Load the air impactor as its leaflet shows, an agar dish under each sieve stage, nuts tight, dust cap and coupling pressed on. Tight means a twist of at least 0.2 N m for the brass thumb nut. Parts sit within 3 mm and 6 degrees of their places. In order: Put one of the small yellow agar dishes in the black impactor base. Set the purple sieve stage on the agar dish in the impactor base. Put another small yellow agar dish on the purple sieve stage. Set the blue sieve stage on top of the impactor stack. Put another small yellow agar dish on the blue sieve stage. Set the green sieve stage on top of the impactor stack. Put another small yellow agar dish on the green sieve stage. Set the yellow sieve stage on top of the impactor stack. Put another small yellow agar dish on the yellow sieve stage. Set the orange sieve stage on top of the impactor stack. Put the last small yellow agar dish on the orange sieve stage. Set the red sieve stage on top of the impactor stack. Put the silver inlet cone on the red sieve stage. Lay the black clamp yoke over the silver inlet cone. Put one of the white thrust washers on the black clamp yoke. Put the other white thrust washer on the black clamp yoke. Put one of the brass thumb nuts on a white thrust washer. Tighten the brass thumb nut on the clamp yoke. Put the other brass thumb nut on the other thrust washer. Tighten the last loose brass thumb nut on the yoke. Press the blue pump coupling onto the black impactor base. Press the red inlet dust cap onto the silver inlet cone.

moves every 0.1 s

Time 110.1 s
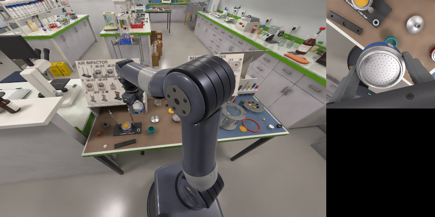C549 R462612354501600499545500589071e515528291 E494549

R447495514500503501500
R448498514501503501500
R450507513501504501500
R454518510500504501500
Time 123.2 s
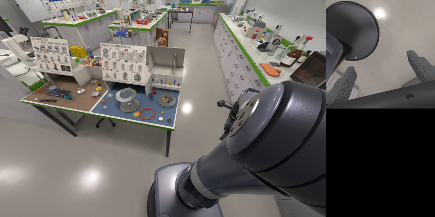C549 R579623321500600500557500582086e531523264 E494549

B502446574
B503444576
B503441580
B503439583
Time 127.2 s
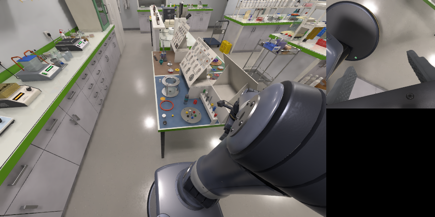C549 R579623321500600500557500582086e530523264 E494549

B500441500
B500438500
B500435500
B500433500
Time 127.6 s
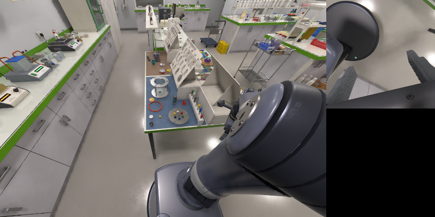C549 R579623321500600500557500582086e529523264 E494549

B500431500
B500430500
B500428500
B500428500
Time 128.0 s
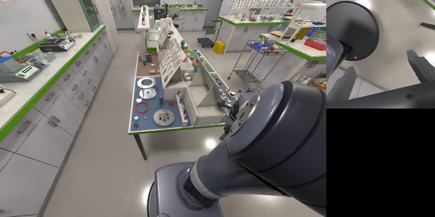C549 R579623321500600500557500582086e529523264 E494549

B500426500
B500426500
B500424500
B500425500
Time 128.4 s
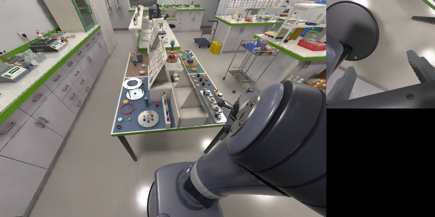C549 R579624321500600500557500582086e529523264 E494549

B500426500
B500426500
B500426500
B500427500
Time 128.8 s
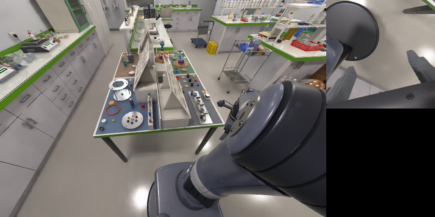C549 R579624321500600500557500582086e529523264 E494549

B500429500
B500431500
B500433500
B500436500
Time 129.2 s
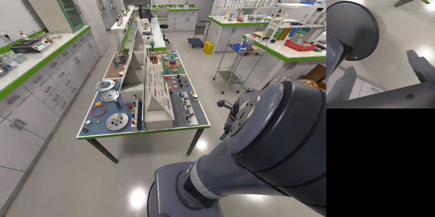C549 R579623321500600500557500582086e529523264 E494549

B500437500
B500441499
B499444500
B500447500
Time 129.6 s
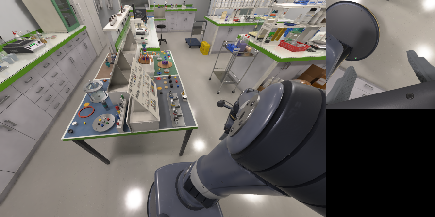C549 R579623321500600500557500582086e530523264 E494549

B500450500
B500454500
B500458500
B500461500
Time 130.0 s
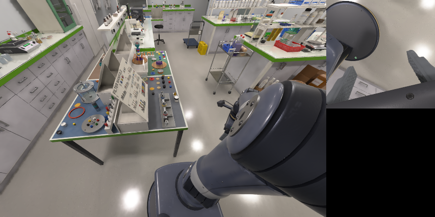C549 R579624321500600500557500582086e531523264 E494549

B500466500
B500471500
B500475500
B500479500
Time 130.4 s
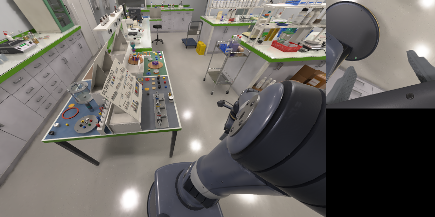C549 R579624321500600500557500582086e532523264 E494549

B500484500
B500489500
B500493500
hold
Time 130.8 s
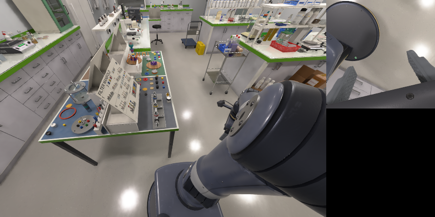C549 R579624321500600500557500582086e533523264 E494549

B500497504
B500492511
B501486518
B501482524
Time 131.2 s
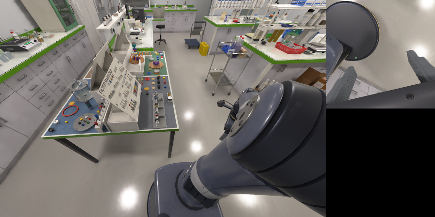C549 R579623321500600500557500582086e532523264 E494549

B501477531
B501472538
B502467544
B503464549
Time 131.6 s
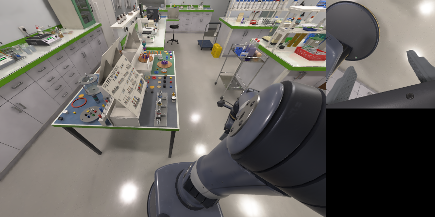C549 R579623321500600500557500582086e531523264 E494549

B503460554
B503455560
B504452564
B505449569
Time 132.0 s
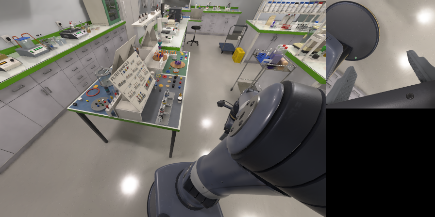C549 R579623321500600500557500582086e531523264 E494549

B505445574
B505443576
B505441578
B506440581
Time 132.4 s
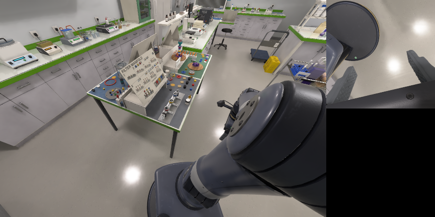C549 R579623321500600500557500582086e530523264 E494549

B506439582
B506438583
B507437585
B507438584
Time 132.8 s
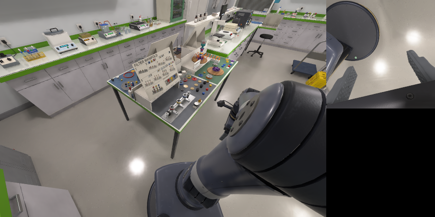C549 R579623321500600500557500582086e530523264 E494549

B506438584
B506439582
B506439582
B506441579
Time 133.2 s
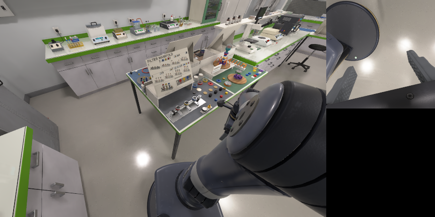C549 R579624321500600500557500582086e530523264 E494549

B505443576
B505446573
B505448570
B504452564
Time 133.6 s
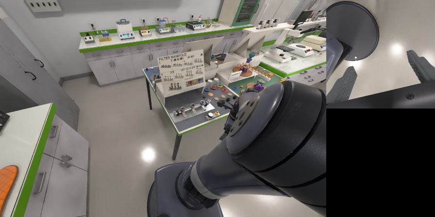C549 R579623321500600500557500582086e530523264 E494549

B503455561
B503460554
B503464549
B502467544
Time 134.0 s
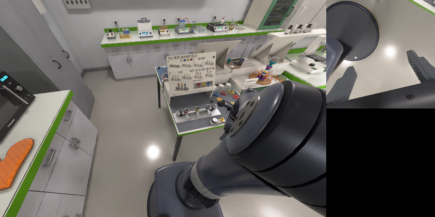C549 R579624321500600500557500582086e531523264 E494549

B501472538
B501477531
B501482525
B501487518
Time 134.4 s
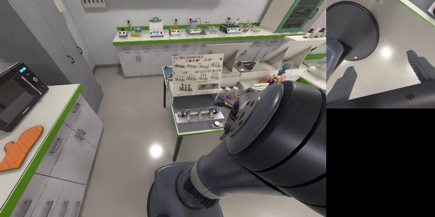C549 R579624321500600500557500582086e532523264 E494549

B500492511
B500496504
hold
hold
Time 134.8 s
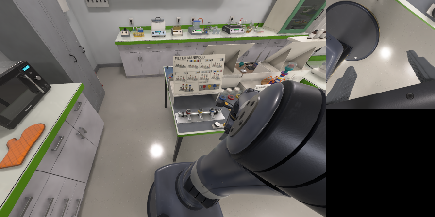C549 R579624321500600500557500582086e533523264 E494549

B500499500
B503493500
B507481500
B512467500
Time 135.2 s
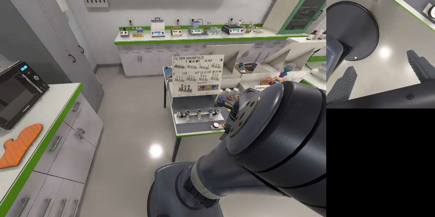C549 R579623321500600500557500582086e532523264 E494549

B516455501
B519448501
B520445500
B519445500
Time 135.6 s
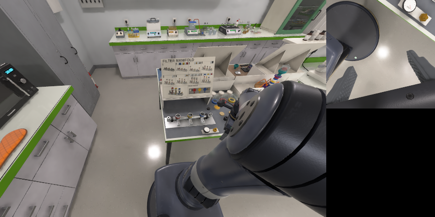C549 R579624321500600500557500582086e530523263 E494549

B518449500
B515457500
B511468501
B507480501
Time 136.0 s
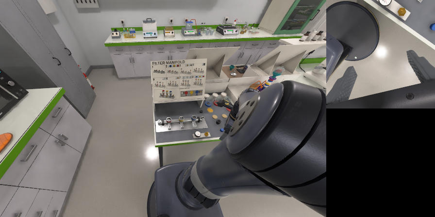C549 R579624321500600500557500582086e531523264 E494549

hold
hold
hold
hold
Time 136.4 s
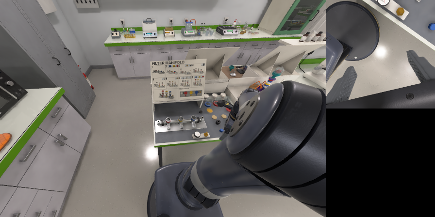C549 R579623321500600500557500582086e533523264 E494549

hold
hold
R503504512500502500500
R507510525500504500500
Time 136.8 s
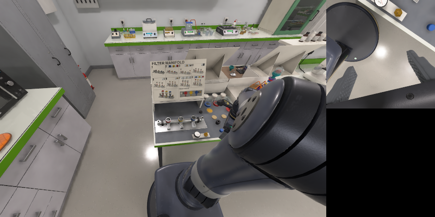C549 R580625325500600500559500581086e534523266 E494549

R512515537500506500500
R514518544500507500500
R514520547500507500500
R514520547501507500481
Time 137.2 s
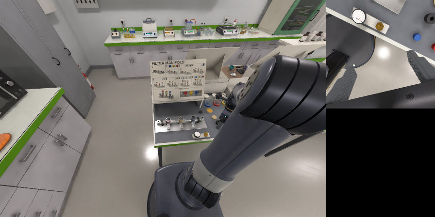C549 R585633343500600499567501575086e546525283 E494549

R514520547501508500500
R515521549501508500500
R515521549501508500500
R515520548501508500500
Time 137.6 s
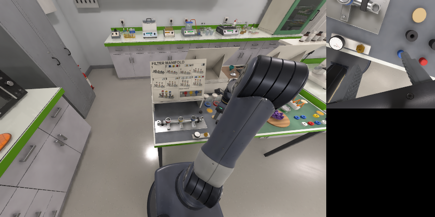C549 R592642364499600499575501566067e556533303 E494549

R515519548500508499500
R515519548500508499500
R515519548501507500500
R515520547501507500500
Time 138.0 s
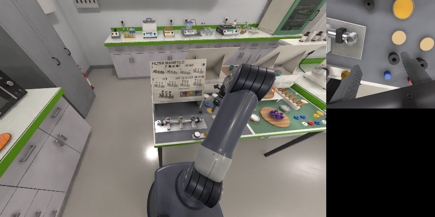C549 R598651385500600499582501557067e564546320 E494549

R514522546501508500500
R514525545501509500500
R512529539501508499500
R509531531501507499500
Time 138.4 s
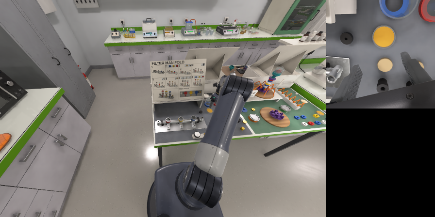C549 R604663403500600499588500547067e569564334 E494549

R505528518501506500500
R502522507501504500500
R501510501
hold
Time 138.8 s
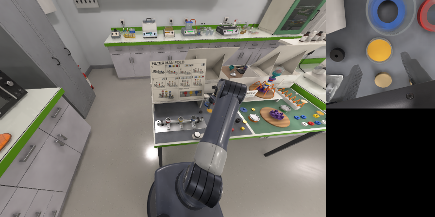C549 R605671407500600500591500542067e571574339 E494549

R500499499
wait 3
R499499499
hold
R499499499
hold
hold
R499508500
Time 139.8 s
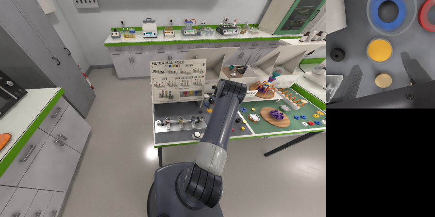C549 R605671407500600500591500542067e571573339 E494549

R498518501
R498521501
R498519500
R500516500
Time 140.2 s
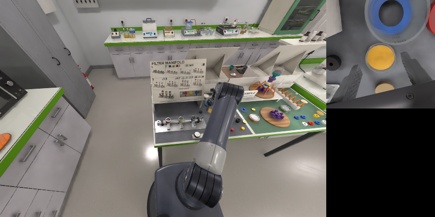C549 R604679407500600500591500542067e572578342 E494549

R500514500
R501507500
R500502499
hold
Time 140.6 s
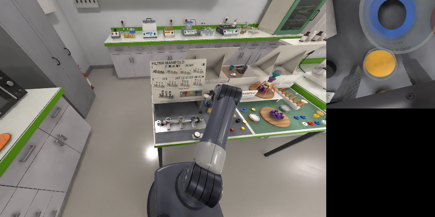C549 R604683408500600500591500542067e572581343 E494549

hold
hold
R500498499500501500482
hold
hold
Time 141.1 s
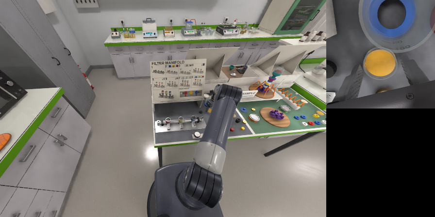C549 R604683408500600500591500541058e572581343 E494549

hold
hold
hold
R499493499
R499481499
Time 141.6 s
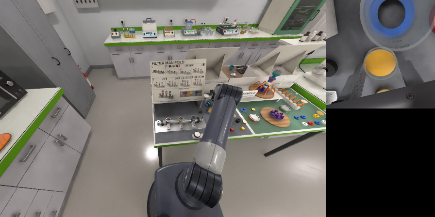C549 R604681408500600500591500541053e572580342 E494549

R499473500
R500473500
R500482500
R500491500
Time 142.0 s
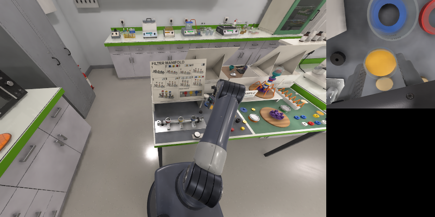C549 R604672408500600500591500541053e571575340 E494549

R499498499
hold
hold
R500486497
R499472494
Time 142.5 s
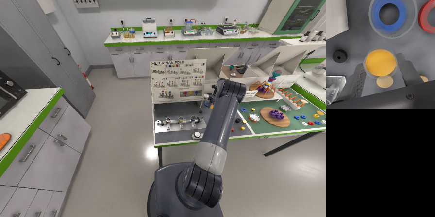C549 R604670408500600500591500541053e571573340 E494549

R495462483
R490462470
R487466460
R485473454
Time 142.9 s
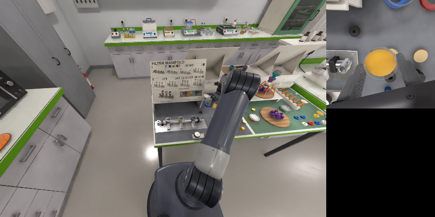C549 R600653394500600500591500541053e567556329 E494549

R485478451
R485479450
R486480450
R487481450
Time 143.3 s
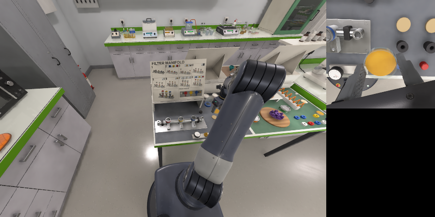C549 R593645373500600500591500541053e560540313 E494549

R486481449
R485481449
R485479449
R486478450
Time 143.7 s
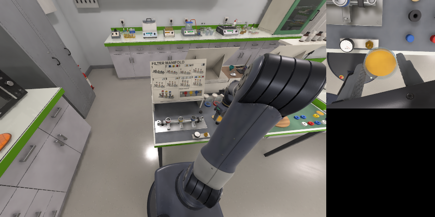C549 R587636351500600501591500541053e552529295 E494549

R486479451
R486479451
R487480452
R488482455
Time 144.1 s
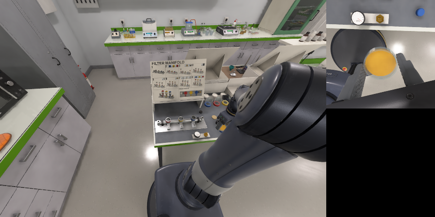C549 R581627330500600501591500541053e541523275 E494549

R490486465
R494490476
R498495488
hold
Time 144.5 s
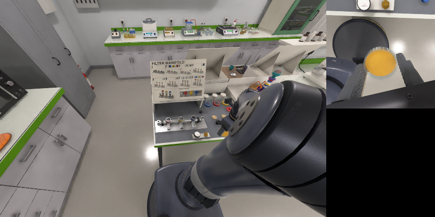C549 R579624321500600500591500541053e533523264 E494549

R500500500
hold
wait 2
R501500501
R501501501
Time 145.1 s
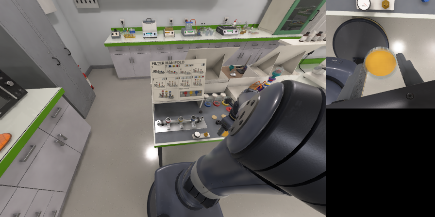C549 R579624321500600500591500541053e533523265 E494549

hold
hold
hold
B498503500
B493512500
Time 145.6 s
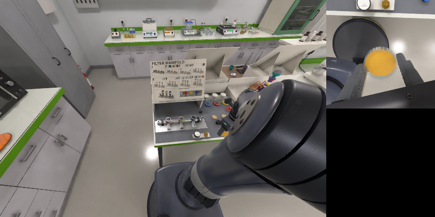C549 R578624321500600500591500541053e533523265 E494549

B487524500
B480535500
R498499499 B475544499
B472550499
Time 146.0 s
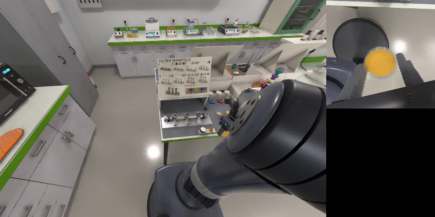C549 R579624322500600500591500541053e536523266 E494549

B471553500
B471551500
B474546499
B478539499
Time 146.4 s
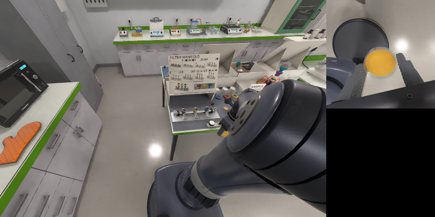C549 R579624322500600500591500541053e536523267 E494549

R501500501 B484529500
B491516500
B497506499
B500504495
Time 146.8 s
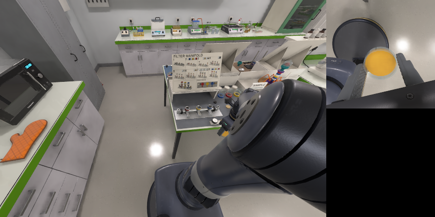C549 R579624322500600500591500541053e533523265 E494549

B500508488
B500514481
B500520474
B500525467
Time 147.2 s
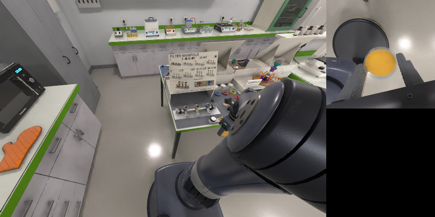C549 R579624322500600500591500541053e534523265 E494549

B500529462
B501532456
B501537450
B501541445
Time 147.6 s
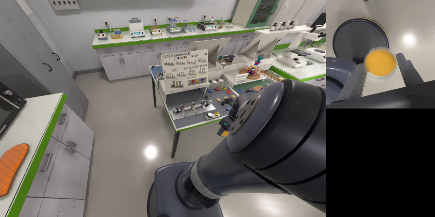C549 R579624322500600500591500541053e535523265 E494549

B501545440
B502548434
B502551430
B502555426
